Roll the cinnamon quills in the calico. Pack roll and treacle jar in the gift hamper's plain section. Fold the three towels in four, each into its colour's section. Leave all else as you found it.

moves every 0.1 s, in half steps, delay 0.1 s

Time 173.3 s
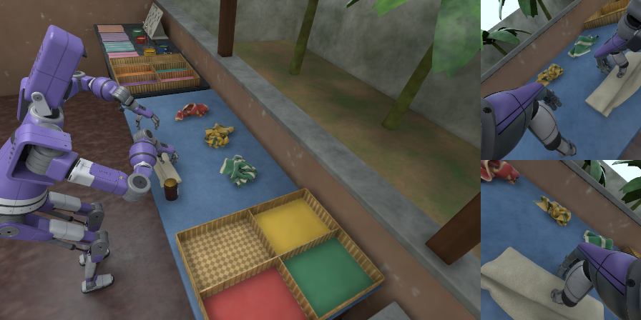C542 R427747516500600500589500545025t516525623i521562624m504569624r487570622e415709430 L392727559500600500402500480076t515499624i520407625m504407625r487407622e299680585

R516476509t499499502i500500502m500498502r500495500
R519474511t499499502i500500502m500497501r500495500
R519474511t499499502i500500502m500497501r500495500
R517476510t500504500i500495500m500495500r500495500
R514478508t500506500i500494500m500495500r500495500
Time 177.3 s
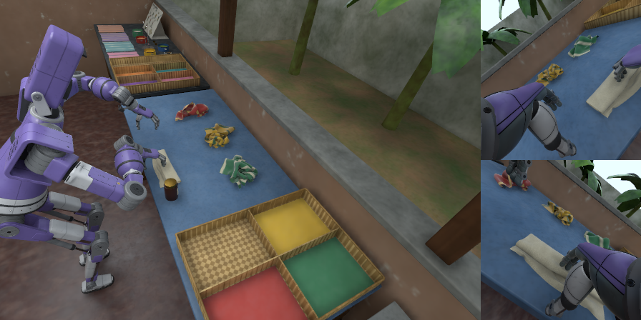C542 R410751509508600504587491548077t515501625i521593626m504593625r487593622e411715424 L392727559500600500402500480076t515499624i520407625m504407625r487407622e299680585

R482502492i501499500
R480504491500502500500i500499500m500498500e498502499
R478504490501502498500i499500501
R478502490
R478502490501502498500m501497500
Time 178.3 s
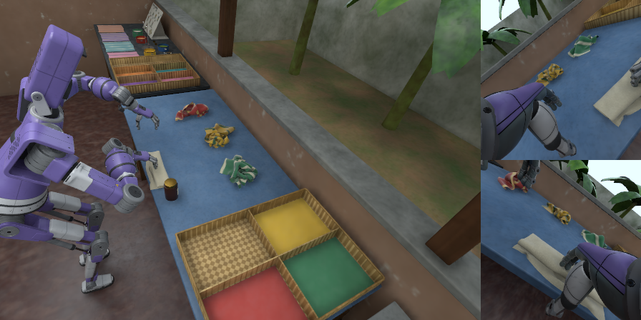C542 R400751504511599506588488546077t515501625i521593626m505593625r487593622e408718423 L392727559500600500402500480076t515499624i520407625m504407625r487407622e299680585

R483504493
R485504494500500500500m499497501
R487504495m499497500
R490504494
R493504496m500496500
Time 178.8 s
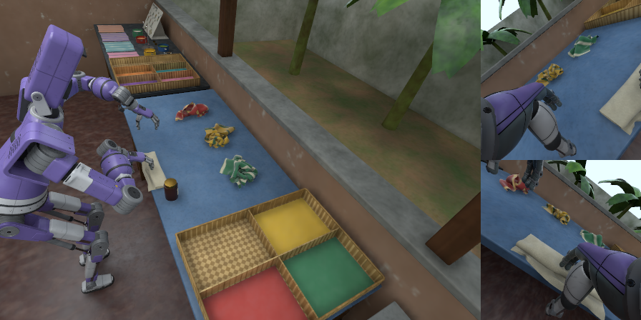C542 R396751502513599507588486545076t515501625i521592625m504593625r487593622e406720423 L392727559500600500402500480076t515499624i520407625m504407625r487407622e299680585

R497504498
hold
Ri500500499
hold
Ri500501500m500496500
Ri500500501
R498504499501502498500t500501500m500497500r500499500
R498506499500502496500i500498500e503498502
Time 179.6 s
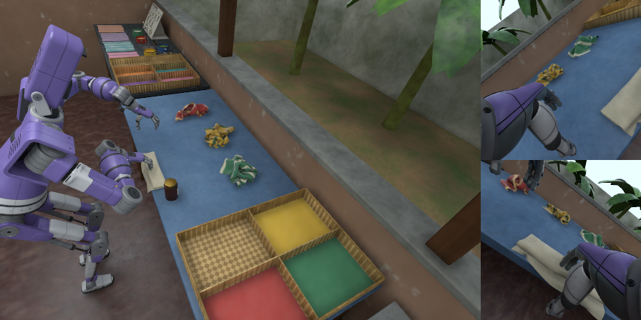C542 R395751501513599507588486545076t515501625i521592625m504592625r487593622e406721423 L392727559500600500402500480076t515499624i520407625m504407625r487407622e299680585

R500508500502500492500i500499500m500499500r500496500
R502510501506500490500t500506500i500496500m500497500r500494500
R500510500508500486500t500503500i500498500r500499500
R501510498508500482500t500504500i500496500m500498500r500497500
R502512501510500478500t500499500i500499500r500501500
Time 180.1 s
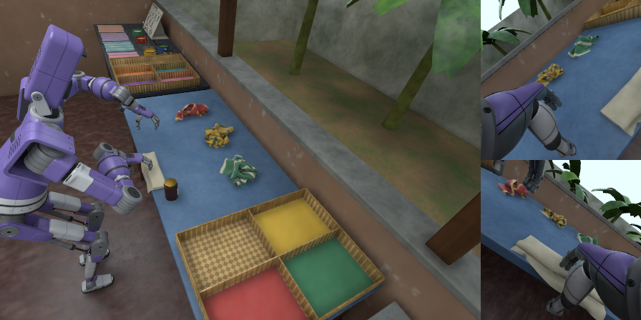C542 R395753501522597511587476543071t515505625i521591625m504591625r487588622e406721423 L392727559500600500402500480076t515499624i520407625m504407625r487407622e299680585

R502514501511500477500t500502500i500498500r500498500
R500512500511500477500t500506500i500496500m500498500r500497500
R500512500510500478500t500502500i500497500m500496500r500499500
R502510501509500480500t500502500i500497500m500498500r500496500e486516492
R500508500510500483500t500499500r500500499e483518490
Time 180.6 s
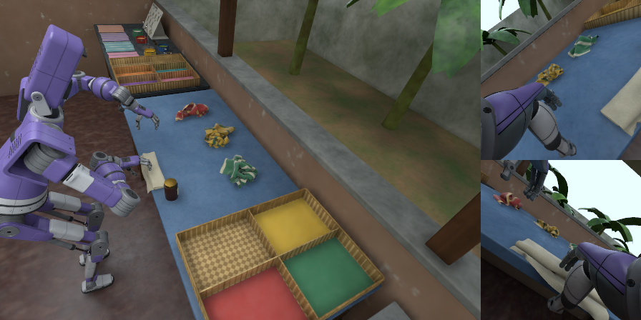C542 R396755502541589520580454540065t515509625i521589625m504589625r487586622e403724423 L392727559500600500402500480076t515499624i520407625m504407625r487407622e299680585

R500508500509500484500t500501500r500498500e481518489
R498506499506500485500t500505500i500495501m500498501r500498500e483516490
R497504498506500485500t500501500m500497501r500499500
R495504497508500486500t500502500i500496500m500499500r500498500e483514490
R493504496507500488500t500499500i500501500m500499500r500499500
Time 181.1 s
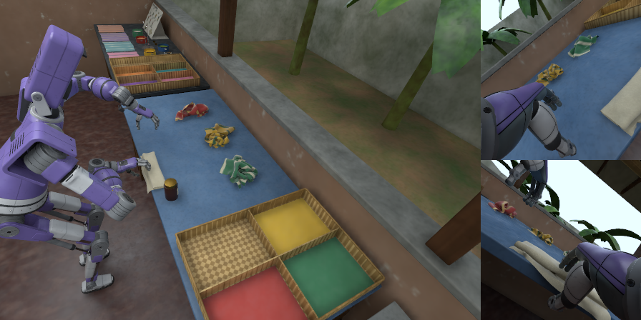C542 R396756502555579527571439535060t515511625i521585626m504587626r487583622e398729420 L392727559500600500402500480076t515499624i520407625m504407625r487407622e299680585

R491504495505500487500t500501500i500496500m500495500e479516488
R491502495505500487500t500502500m500495500r500499500e477518489
R491502495507500488500t500503500m500495500r500498500e479516488
R492502498506500490500t500501500i500500499m500499500r500497500e483512490
R490502497505500491500t500506499i500497499m500498499r500495500e483510490
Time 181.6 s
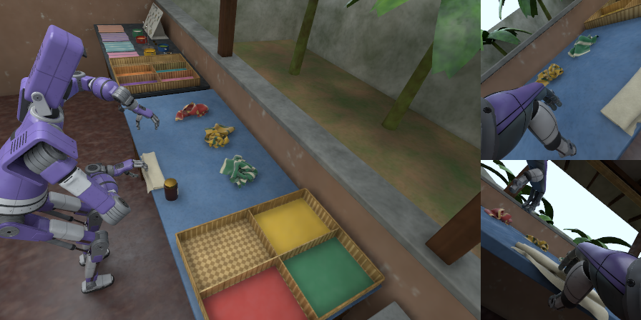C542 R394756501563571532564430532054t515513625i521582626m504582626r487581622e393733417 L392727559500600500402500480076t515499624i520407625m504407625r487407622e299680585

R493500496505500491500t500502500i500497500m500496500r500498500e483510490
R493502496504500493500t500504500m500498500r500496500e483510490
R497502498503500495500t500499500i500500501r500499500e484510491
R497502498t500501500i500499500m500499500e485508489
R498500499t500508499i500495499m500497499e491506492
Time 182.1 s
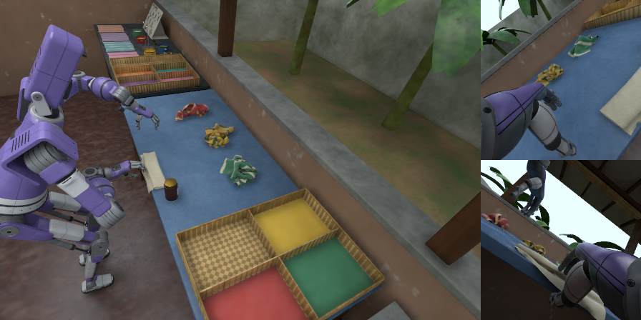C542 R392756500567566534559425529047t515516624i521579626m504579625r487577622e389735415 L392727559500600500402500480076t515499624i520407625m504407625r487407622e299680585

Rt500501500i500497500m500498500
Ri500499500
hold
Rt500497500i500501500r500501500
R500498500t500497500i500502500m500502500r500502500
R502496501499500502500t500498500i500501500m500501500e492502493
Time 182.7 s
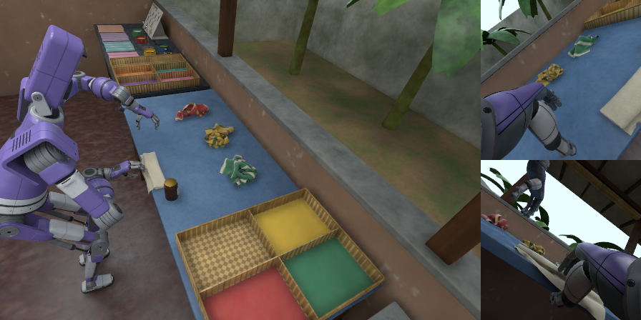C542 R392756500567566534559425529045t515517624i521577625m504577625r487577622e388736414 L392727559500600500402500480076t515499624i520407625m504407625r487407622e299680585

R503492502497500505500t500497500i500504500m500503500r500504500e490504489
R503488502496500507500t500499500i500501500m500501500r500501500e492504490
R503488502495500509500t500496500i500505500m500504500r500504500e497502494
R505490503495500509500t500499500i500501500m500501500r500501500
R508494502495500509500t500495500i500505500m500505500r500505500
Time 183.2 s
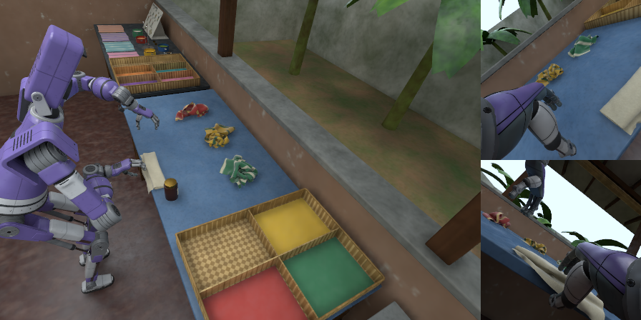C542 R393754500563571532563429532052t515513624i521581625m504581625r487581622e386736412 L392727559500600500402500480076t515499624i520407625m504407625r487407622e299680585

R511498504494500510500t500499500i501500500m500501500r500501500
R515500506495500513500t500494500i500505500m500506500r500505500
R514498508495500513500t500499500i500501500m500501500r500501500
R512498507494500510500t500494500i500506500m500506500r500506500
R510500506495500509500
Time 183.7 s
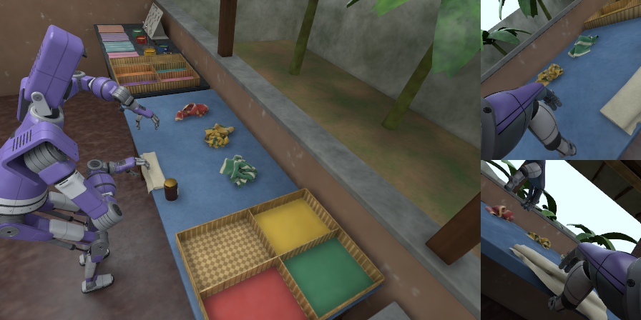C542 R396754502556578528570438535061t515509624i521585625m504585625r487586622e388735413 L392727559500600500402500480076t515499624i520407625m504407625r487407622e299680585

R508504502498500508500i500504500
R503506502498500508500t500499500i500501500m501500500r501500500
R502508501497500505500t500499500m501500500r501500500
R500512500498500503500r500500499
R500512500r499500500
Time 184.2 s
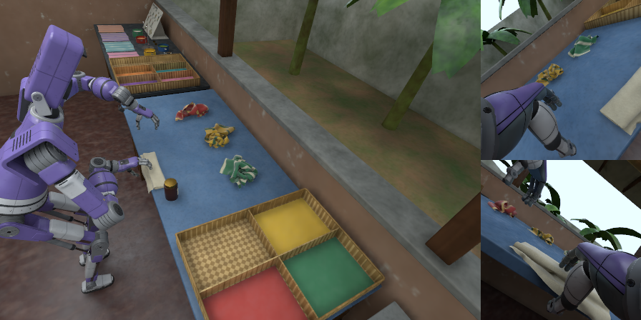C542 R397756502550583525574444537069t515504624i521589625m505589625r488589622e388735413 L392727559500600500402500480076t515499624i520407625m504407625r487407622e299680585

R500508500499500502500m499500500
R500508500
hold
Ri500497500
Rm500497500
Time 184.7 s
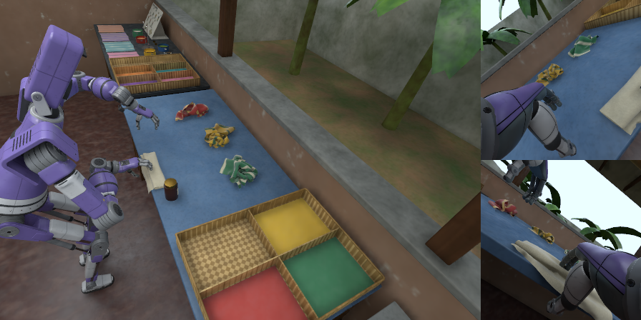C542 R397756503550583525574444537072t515504624i521591625m504591625r487589622e388735413 L392727559500600500402500480076t515499624i520407625m504407625r487407622e299680585

Rt500502500m500498500r500499500
Rm500499500r500496500
R498504499t501507500i500495500m500498500
R497504498500500500500t500503500m500496500r500498500
R495504497501500498500t500503500i500494500m500495500r500497500
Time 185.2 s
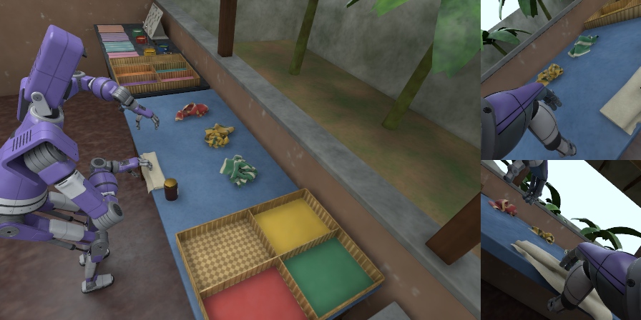C542 R397756502550583525574444537067t515508624i521590625m504591625r487587622e388735413 L392727559500600500402500480076t515499624i520407625m504407625r487407622e299680585

R493504496502500497500i500494500m500495500
R493504496500500496500t500502500i500494500m500495500r500497500e502498501
R491504495500500496500t500502500i500494500m500495500r500497500
R491504495502500497500t500503500i500494501r500497500
R491504495502500497500t500503500i500494501m500495500r500497500
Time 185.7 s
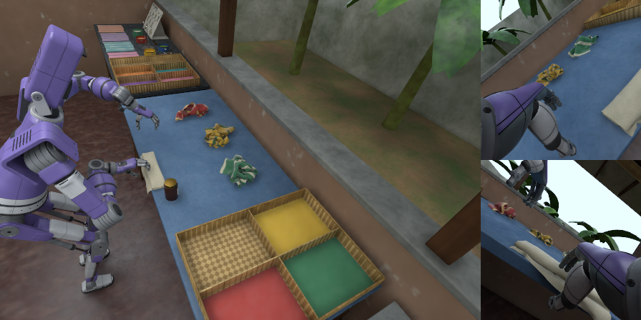C542 R395756502554580527571440536060t515511624i521586625m504587625r487583622e388735413 L392727559500600500402500480076t515499624i520407625m504407625r487407622e299680585

R491504495501500494500t500503500i500494500r500497500
R491504495501500494500t500503500i500495500m500495500
R491502495502500497500t500503500i500495500m500495500r500497500
R493502496502500497500t500503500i500496500m500495500
R495502497502500497500t500503500i500496500m500495500r500497500
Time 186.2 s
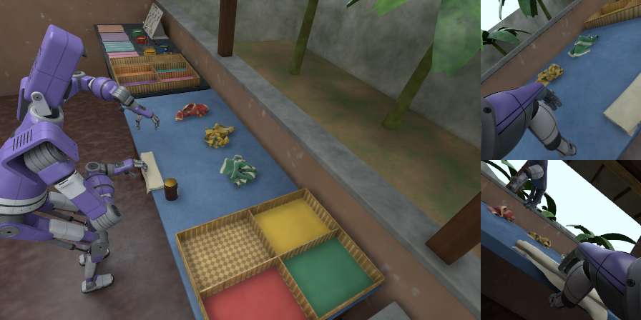C542 R393756500558577529568436534050t515515624i521579625m504582625r487579622e386736412 L392727559500600500402500480076t515499624i520407625m504407625r487407622e299680585

R496500500502500497500t500503500i500497500m500495500r500497500
R497500498t500502500m500499500r500495500
R498500499t500499500m500499500r500499500
Rt500502500i500498500m500499500r500498500
Rt500508499i500495499m500497499r500497500
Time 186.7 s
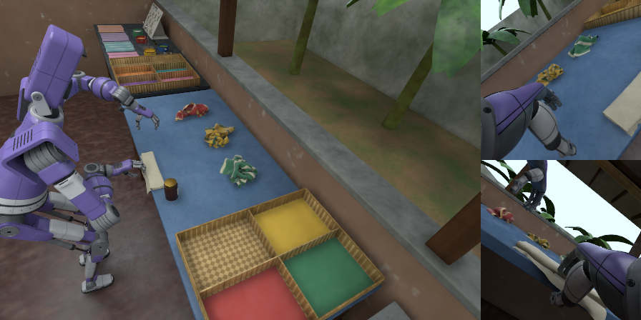C542 R393756500559575530567434533044t515517624i521576625m504577625r487575622e386736412 L392727559500600500402500480076t515499624i520407625m504407625r487407622e299680585

Rt499500500i500499500m499500500r500501500
Rt500499500i500501500m500499500
hold
hold
Rt500499500
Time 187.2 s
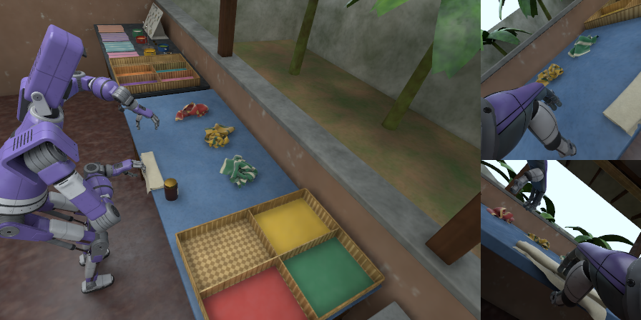C542 R393756500559575529567434534041t515519624i521575625m504575625r487576622e386736412 L392727559500600500402500480076t515499624i520407625m504407625r487407622e299680585

hold
Rt500497500i500503500m500503500r500503500
R500496500
R502492501t500496500i500504500m500504500r500504500
R502488501t500496500i500504500m500504500r500504500
R502486501
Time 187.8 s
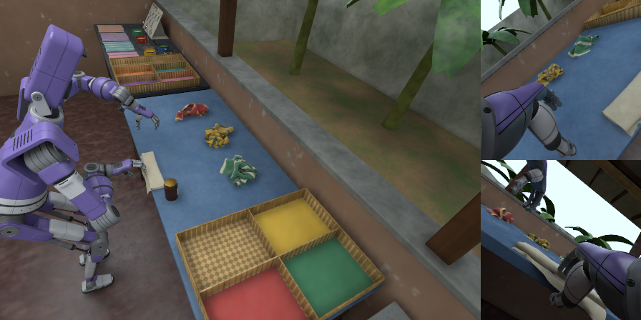C542 R393755500559575529567434534048t515515624i521579625m504579625r487579622e386736412 L392727559500600500402500480076t515499624i520407625m504407625r487407622e299680585

R503488502501500498500t500495500i500504500m500504500r500504500
R505492503t500497500
R505494503499500502500t500494500i500506500m500506500r500506500
R507496504497500505500t500497500i500503500m500502500r500502500
R510496503495500509500t500493500i500507500m500507500r500507500
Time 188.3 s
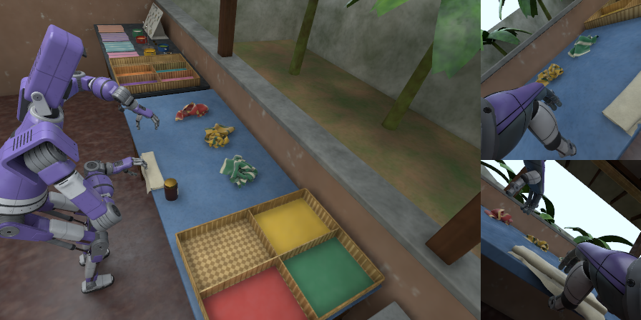C542 R394753501559575529567434534061t515509624i521585625m504585625r487586622e387736413 L392727559500600500402500480076t515499624i520407625m504407625r487407622e299680585

R511496504496500511500t500497500i500502500m500502500r500502500e513494505
R513496505495500513500t500493500i500507500m500507500r500507500e517492507
R517496507494500515500t500498500i500502500m500502500r500502500
R514498508491500516500t500493500i500507500m500507500r500507500
R514498508490500517500t500497500i500502500m500503500r501502500
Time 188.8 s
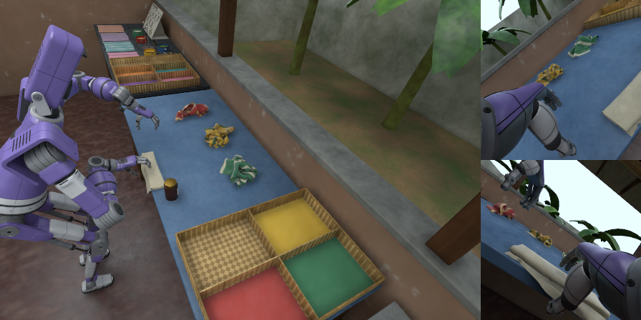C542 R397752502550583525574444537074t515502624i521591625m504591625r487592622e390734414 L392727559500600500402500480076t515499624i520407625m504407625r487407622e299680585

R514498508493500517500t500492500i500507500m500508500r501507500
R515498506494500515500t500497500i500503500m500503500r500503500
R517500507492500514500t501493500i500507500m500507500r500508500
R517502507492500514500t501497500i500503500m500503500r500503500
R518504508494500515500t500494499i500505499m500506500r500507500
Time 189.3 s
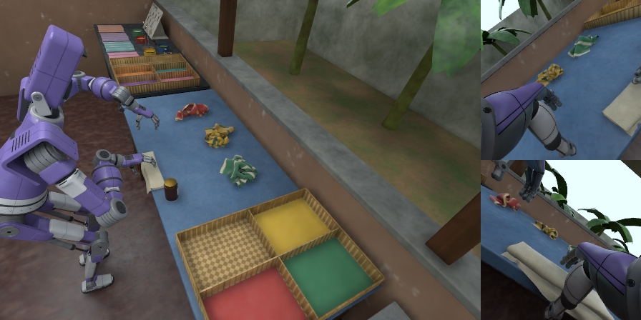C542 R400752504538590519581457540089t515495624i521599626m504598625r488599622e392733416 L392727559500600500402500480076t515499624i520407625m504407625r487407622e299680585

R517504507495500513500t500497499r500503500
R512506507495500513500t500496499i500504499m500504500r500504500
R507508504493500512500
R505508503494500510500e508494507
R503508502497500510500m500501500e509494505
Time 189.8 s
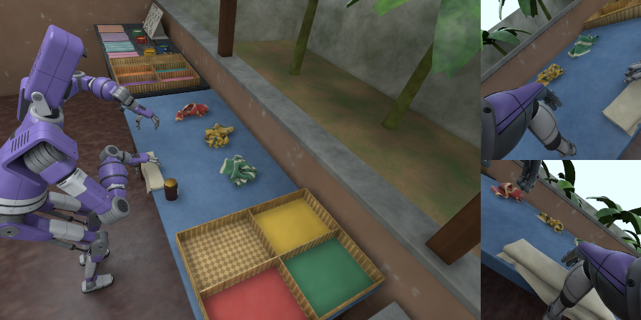C542 R403754505526596513586471543096t515488623i521606624m504605625r488606622e394732419 L392727559500600500402500480076t515499624i520407625m504407625r487407622e299680585

R500510500497500510500
R500510500495500509500
R500506500496500507500
R500504500t500503501i500498501m500497500r500497500
Rt500505501m500498500r500494500
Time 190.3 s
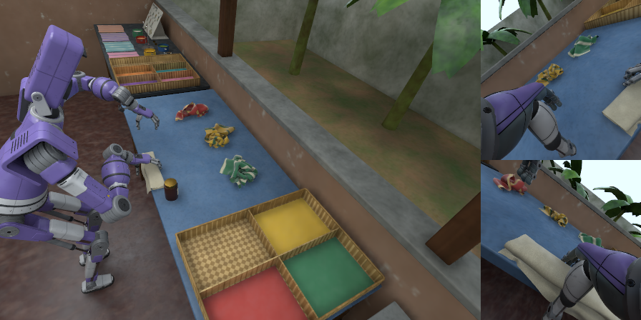C542 R403756505519598510587479544096t515488623i521605624m504606625r488606622e394732419 L392727559500600500402500480076t515499624i520407625m504407625r487407622e299680585

R498502499t500501500i499500500m500499500r500497500
R497500498501500498500t500503501i500496501m500496500r500498499
R497500498502500497500t500506501m500498500r500496500
R497500498502500497500t500503501i500498501m500499500r500499500
R495500497502500497500t500505500i500495500m500496500r500496500
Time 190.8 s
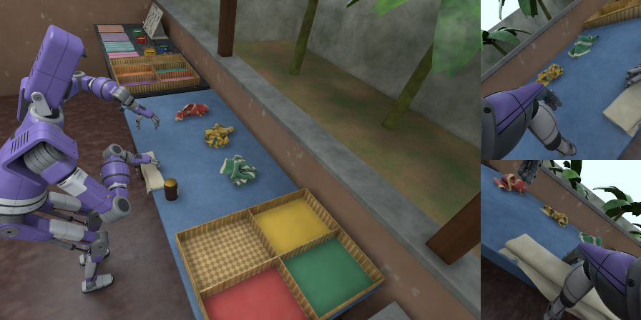C542 R403756505520598510587478544093t515493624i521601626m504602625r488600622e394732419 L392727559500600500402500480076t515499624i520407625m504407625r487407622e299680585

R493500496501500494500m500495500r500496500
R493500496502500492500i500492500m500492500
R495500497503500495500t500503500i500497500r500495500
R495500497503500495500t500504500i500496500m500495500r500495500
R492500498503500495500t500504500i500496500m500495500
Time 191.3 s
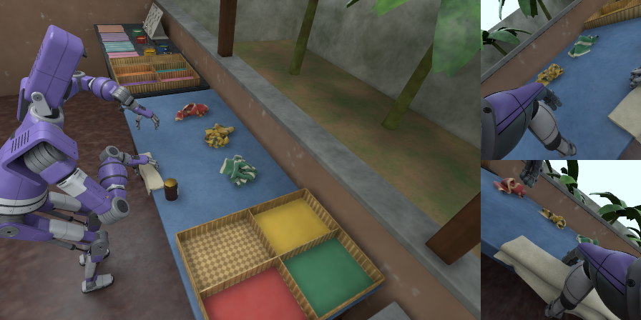C542 R401756504524596512586473543081t515498625i521594626m504594625r488595622e393732418 L392727559500600500402500480076t515499624i520407625m504407625r487407622e299680585

R492502498503500495500t500504500m500495500r500495500
R495502497503500495500t500504500i500496500m500495500r500495500
R495500497503500495500t500507500i500496500m500495500r500495500
R495500497502500497500t500504500i500496500m500495500r500495500
R497500498500500496500t500506500i500493500m500495500r500495500
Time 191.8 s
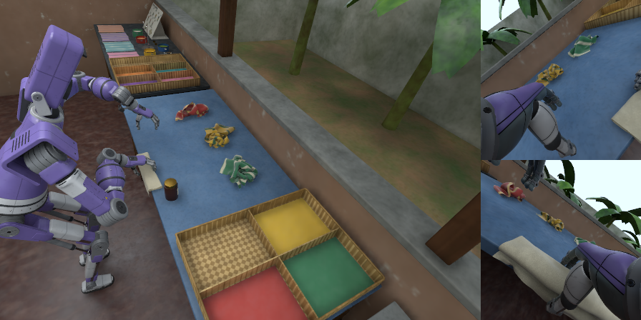C542 R400756504529595515585467542067t515505625i521588626m504587625r488588622e392733416 L392727559500600500402500480076t515499624i520407625m504407625r487407622e299680585

Ri500496500m500495500r500495500
R500500500501500498500i500496500m500495500r500495500
Rt500504500i500496500
hold
Rt500505500m500498500r500495500
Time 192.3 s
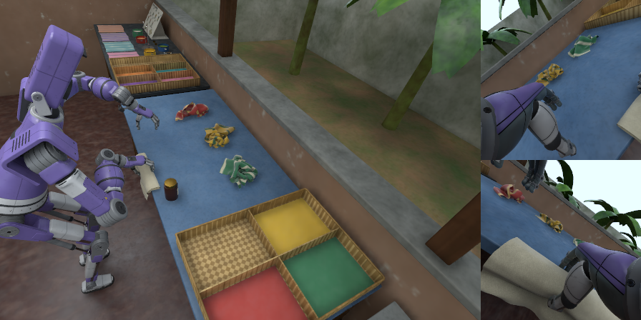C542 R400756504531594516584465542054t515511625i521582626m504580625r488580622e391734416 L392727559500600500402500480076t515499624i520407625m504407625r487407622e299680585

Rt500513498i500493499m500495499r500494500
Rt501517498i500490499m500493499
Rt501516497i500490498m500493499r500495500
Rt500509499i500493499m500494500r500494500
Rt499502500m500496500r500493500
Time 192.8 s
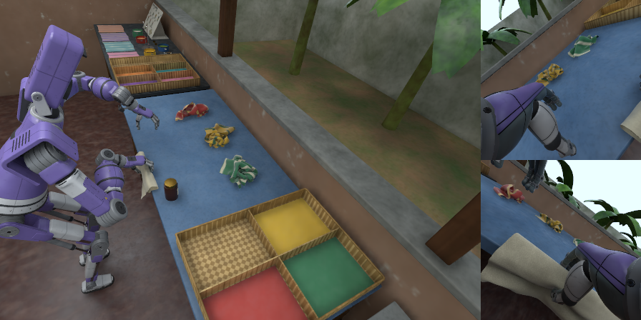C542 R400756504531594516584465542031t516526623i521572625m504574624r488574622e391734416 L392727559500600500402500480076t515499624i520407625m504407625r487407622e299680585

Rt499498501r500494500
Rt499497501i500499501m500498500r500495500
Rr500496500
Rm500498501
Rt500499500r500497499
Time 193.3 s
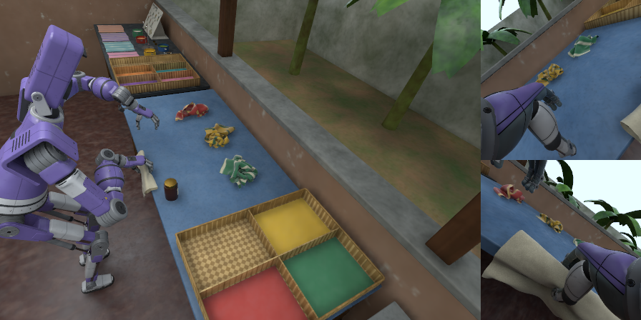C542 R400756504531594516584465542029t515525624i521569625m504570625r488567622e391734416 L392727559500600500402500480076t515499624i520407625m504407625r487407622e299680585

Rm500498500
Rm500498500r500497500
Rr500498500
hold
hold
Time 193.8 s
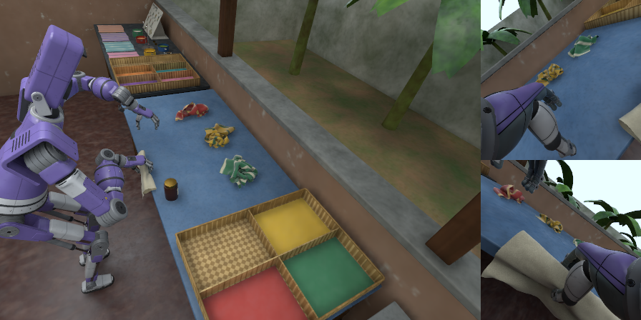C542 R400756504531594516584465542030t515524624i521569625m504570625r488564622e391733416 L392727559500600500402500480076t515499624i520407625m504407625r487407622e299680585

hold
Rt500499500
hold
R498502499500500500500
R498502499503500495500t500497500i500503500m500502500r500505500
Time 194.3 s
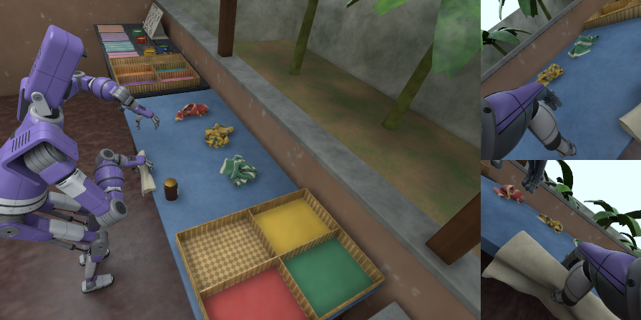C542 R400756504531594516584465542031t515523624i521569625m504569625r488564622e391734416 L392727559500600500402500480076t515499624i520407625m504407625r487407622e299680585

R497500498506500490500i500504500m500503499r500508500
R497496498508500482500t500492501i500510500m500509500r500510500
R497494498510500478500t500498500i500503500m500504500r500508500e497500494
R495494497511500477500t500494500i500507500m500508500r500510500
R495492497513500478500t500498500i500501500m500502500r500505500
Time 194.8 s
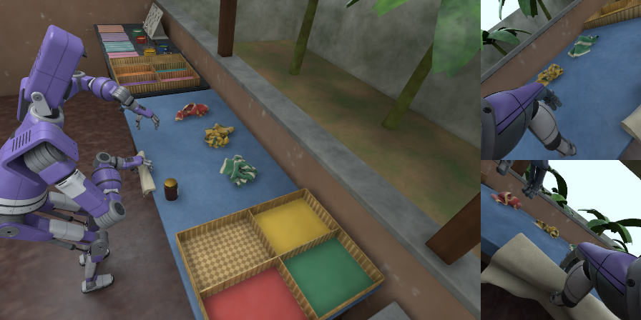C542 R399755503542588521579453540044t515517625i521577625m504576625r488574622e390734414 L392727559500600500402500480076t515499624i520407625m504407625r487407622e299680585

R494494499510500483500t500494500i500505500m500506500r500506500
R496496500505500487500t500499500i500501500m500501500r500501500
R498498499504500493500
R498502499t500505500i500496500m500496500r500496500
R498504499500500500500t500506500i500498500m500499500r500495500
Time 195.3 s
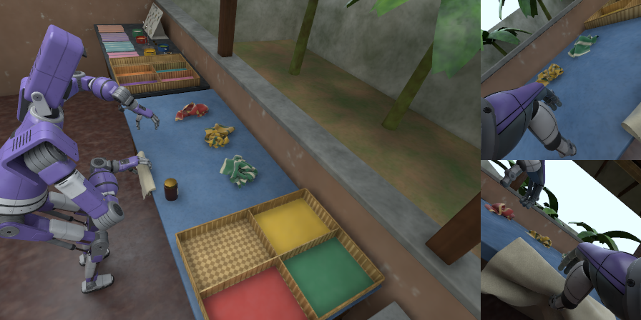C542 R399754503555579528571439535052t515513624i521580625m504580625r488580622e388735413 L392727559500600500402500480076t515499624i520407625m504407625r487407622e299680585

Rt500501500i500499500r500498500
Rt500503500i500498500m500499500r500497500
R500500500t500508499i500495499m500497499r500496500
Rt500503500i500497500m500497500r500497500
R498502499t500503500m500499500r500496500
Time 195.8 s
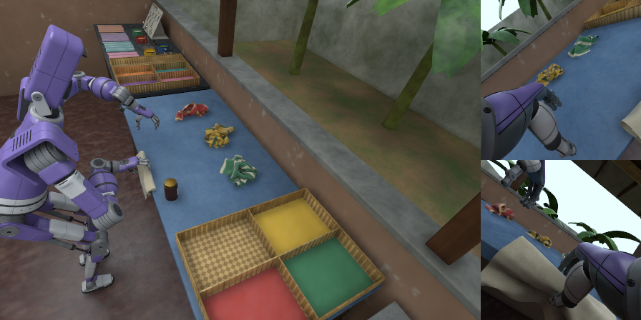C542 R398754503554579527571439535042t515519624i521575625m504577625r488574622e388735413 L392727559500600500402500480076t515499624i520407625m504407625r487407622e299680585

Rt501509499i500495500m500497500r500497500
Rt500501500i500499500m500497500r500501500
Rt500504500i500497500m500498500r500498500
Rt500509498i500493499m500496499r500497500
Rt501518496i500488498m500495499
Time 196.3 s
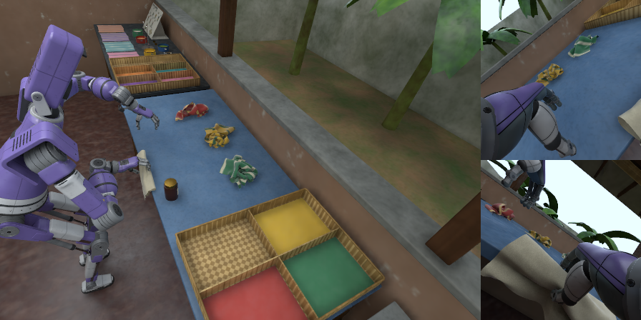C542 R398754503555579527571439535035t515523624i521573625m504574625r488572622e388735413 L392727559500600500402500480076t515499624i520407625m504407625r487407622e299680585

Rt501518495i499488497m500494499r500497500
Rt501514496i499489497m500495499r500497500
Rt501511497i499489498m500496500r500496500
Rm500497500
Rt500507498i500490499m500496500r500497500
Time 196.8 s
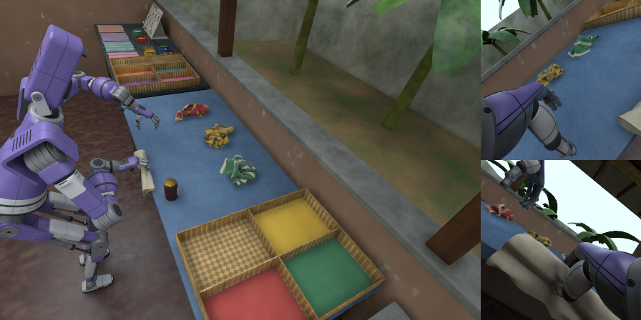C542 R398754503555579528571438535015t516537621i520567624m504568624r488567622e388735413 L392727559500600500402500480076t515499624i520407625m504407625r487407622e299680585

Rr500496499
Ri500490498m500496499
Rt500509497i500489497m500495499r500496499
hold
Rt501510497i500488497
